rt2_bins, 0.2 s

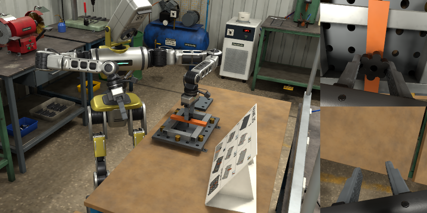R 522 -59 234, 43 20 -88, 90 -14 41, 42. L 329 310 99, 0 0 -100, 67 -74 0, 44. Base. Camera 1787 -296 915, -86 26 -44, 27 96 4

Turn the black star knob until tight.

0 128 128 128 128 128 128 158 128 128 128 128 128 89 179 128 128 128
